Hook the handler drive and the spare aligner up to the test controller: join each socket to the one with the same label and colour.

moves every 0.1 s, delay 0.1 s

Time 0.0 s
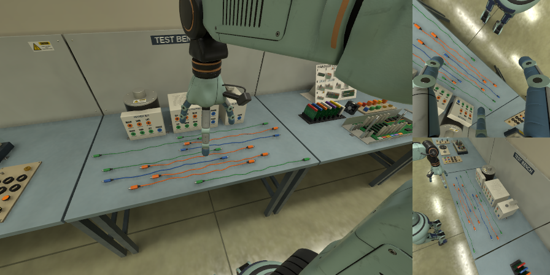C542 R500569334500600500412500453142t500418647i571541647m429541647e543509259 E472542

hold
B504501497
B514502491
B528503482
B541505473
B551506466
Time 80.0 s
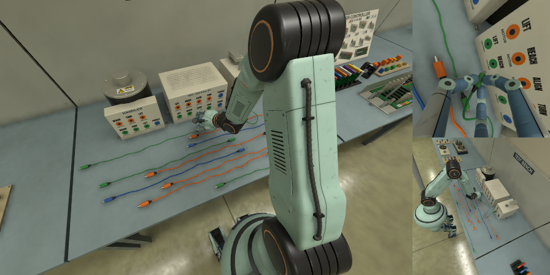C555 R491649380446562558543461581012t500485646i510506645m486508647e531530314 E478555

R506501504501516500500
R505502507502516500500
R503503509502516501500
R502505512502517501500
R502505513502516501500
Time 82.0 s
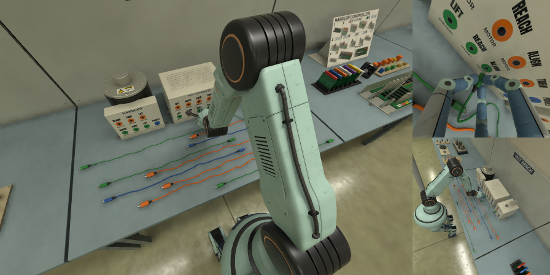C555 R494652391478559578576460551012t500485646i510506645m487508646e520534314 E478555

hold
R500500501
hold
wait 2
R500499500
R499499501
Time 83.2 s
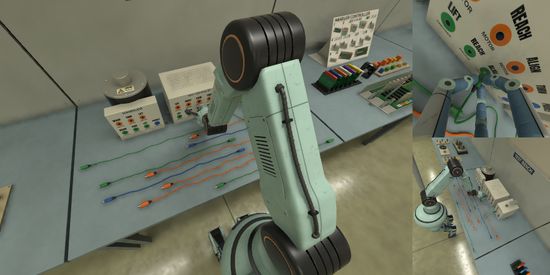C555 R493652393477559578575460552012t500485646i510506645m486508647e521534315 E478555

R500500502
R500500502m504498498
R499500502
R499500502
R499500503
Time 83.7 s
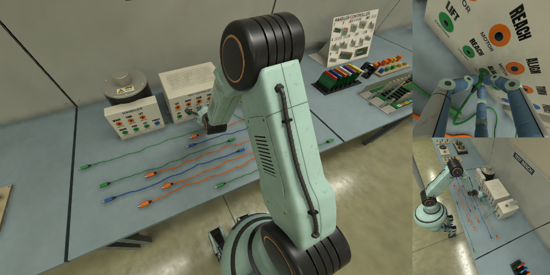C555 R493652393477559578575460552011t500486646i510506645m487508646e521534315 E478555

hold
Rt500502499i499499500m501498499
Rt500498501i503502502m498501502
R500500500
hold
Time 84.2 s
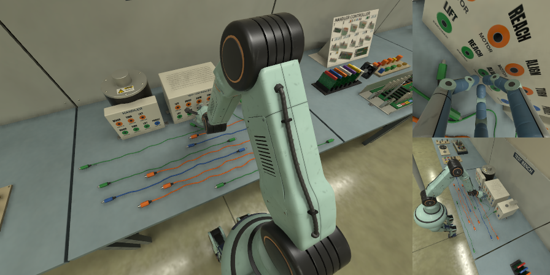C555 R493652394477559578575460552012t500486646i511507646m488507646e521534315 E478555

hold
hold
hold
R500500497500497500500t500499500i501500500m499500499
R501500494500493500500t500497500i503501500m497501499
R502500492499489500500m497501500
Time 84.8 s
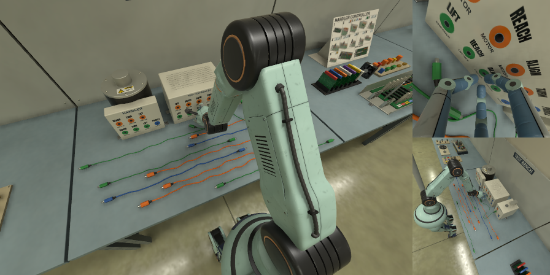C555 R493652393474559576572459556015t500484646i513508646m487508646e522534315 E478555

R502500490499486499500t500496500i504502500m496502500
R501500489499485499500
R501500490499485500500t500496500i503502500m497502500
R501500492498485500500
R500501494498485500500i502501500
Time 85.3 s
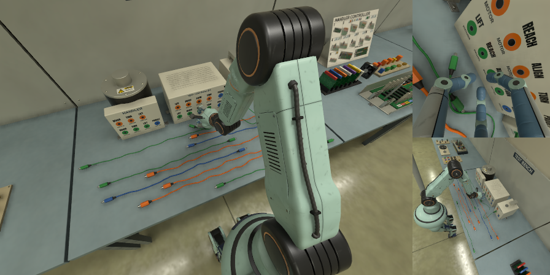C555 R493652388457560567556460572024t500480646i517510646m482510646e527532316 E478555

R499501495499485500500m499501500
R498501495500485500500
R498502495500485500500
R497503496500485500500
R497503497500485500500
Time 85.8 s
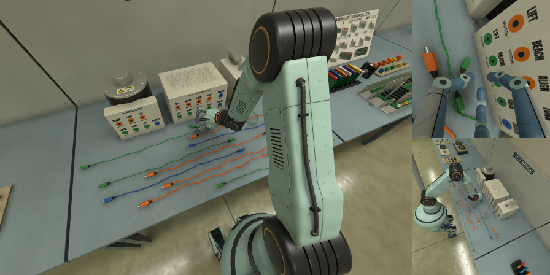C555 R491652384439561550531460586027t500478646i519511647m481511646e534534319 E478555

R497504496499485500500
R497505496500485500500
R496506497500485500500
R495507497500485500500
R495507497500486500500
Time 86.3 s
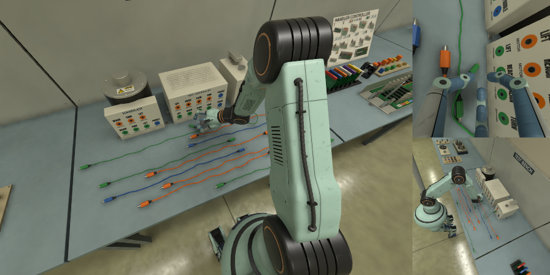C555 R489655382429562533508460591027t500478646i519511647m481511646e536537323 E478555

R496506498499489500500
R497504499499492500500
hold
hold
R500500500
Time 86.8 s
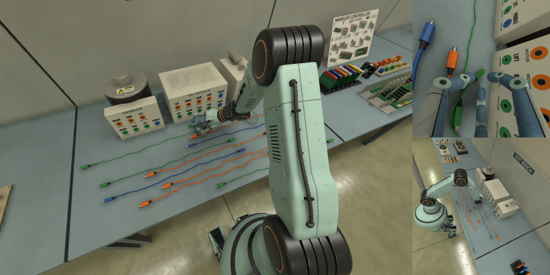C555 R488657381425562522495461592027t500478646i519511647m481511646e537542326 E478555

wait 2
R492504503501500503500
R485507504502501505500
R487509504
R492508502501501502500
R496507501
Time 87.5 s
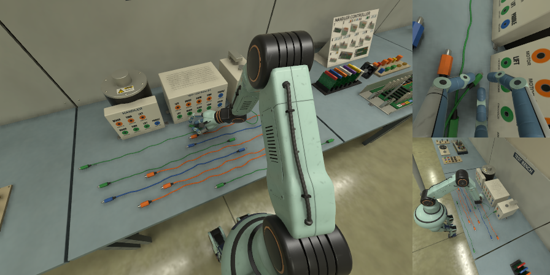C555 R483660382422558523497459591027t500478646i519511647m481511646e535545328 E478555

R499504500
R500503500
R500503500
hold
R500502500
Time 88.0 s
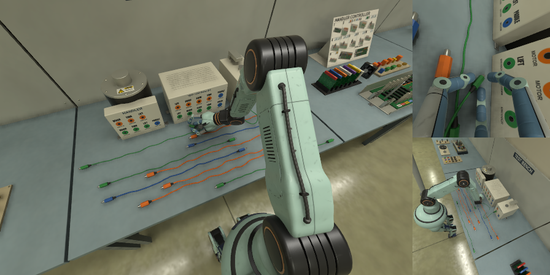C555 R482662382422557524498459591027t500479646i519511647m481511646e534548330 E478555

Rt500499501
Rt500498501
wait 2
Rt500503501i496498500m508495500
hold
R500502501t500504500i496498500m504497500
R500502501t500505500i496498500m504498500
Rt500501500i496498500m500499500
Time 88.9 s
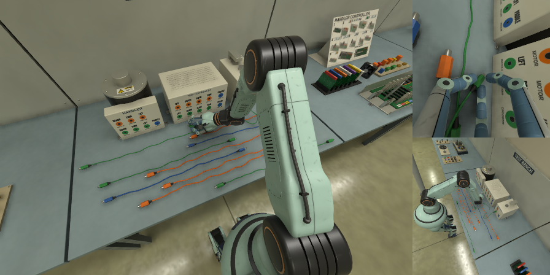C555 R482662382421557524498459591018t500483647i516509647m487508647e534548330 E478555

Rt500499500i496498500
Rt500502499i497498498m505496497
hold
Rt500504499i498499498m506496497
Rm504496498
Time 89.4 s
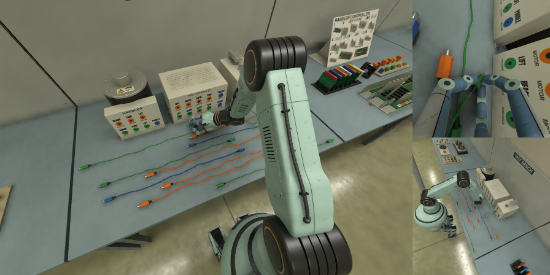C555 R482662382421557524498459591012t500484646i511506645m488508647e534548330 E478555

hold
Rm503495498
hold
hold
R500492500t500506497i496498498m507493496
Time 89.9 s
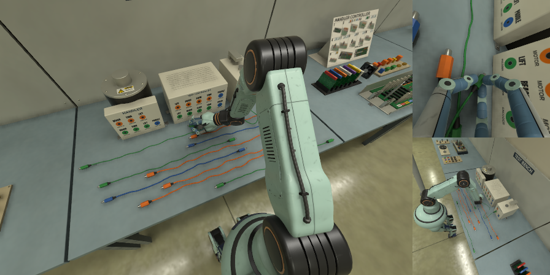C555 R482663382422557524498459591011t500485646i510506645m489508647e534548330 E478555

R500483500t500508497i494497497m508492495
R500481499500505500500t500506498i498499499m505493497
R501485498500511500500t500503498i502501501m502494498
R503489499500514500500
R506491499500515500500
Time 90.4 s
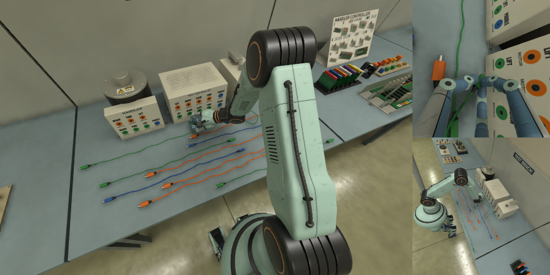C555 R482656382424557530505459591008t500485647i507504643m489508647e534542325 E478555

R508493498500515500500t500504499
R510493498500516500500
R511495499500516500500
R511497500500515499500
R510498501500515499500
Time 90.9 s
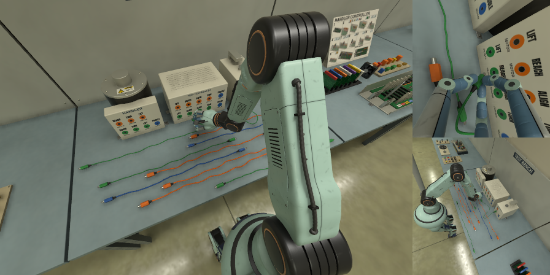C555 R487652382436557551532459586011t500484647i509505644m489508647e532535319 E478555

R509498501500516500500
R507499504501516501500
R507500508502516501500
R506502511502515500500
R505503514502515500500m502495498
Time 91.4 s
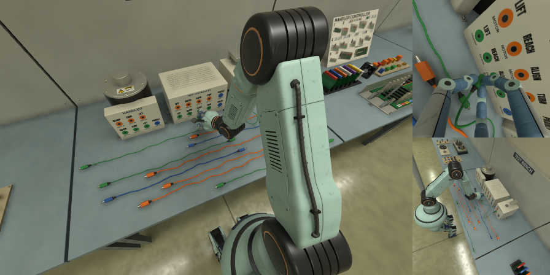C555 R493651384453556568555459572011t500484647i509505644m489508647e528533316 E478555

R503503512502512501500t500505498m503494498
R502503508501508501500t500506497i499499499m504493497
Rt500505497i499500500m504494497
R501500502t500504498i501500501m503495498
hold
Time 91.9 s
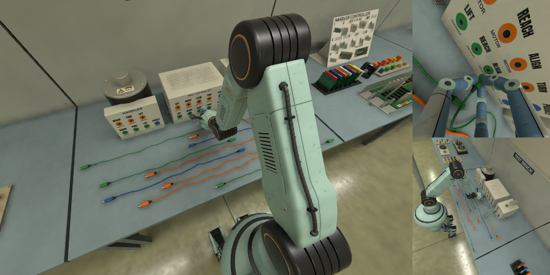C555 R495652390465554577568458560010t500485646i508505644m488507647e524535317 E478555

R500500500500501500500
hold
hold
hold
R499500503
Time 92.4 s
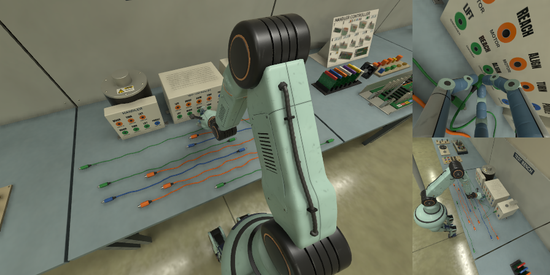C555 R495652390466554577568458560011t500485646i509505645m488508647e524535317 E478555

R498499505499501499500
R497499506499502499500
R497499505499502500500
R498500504
hold
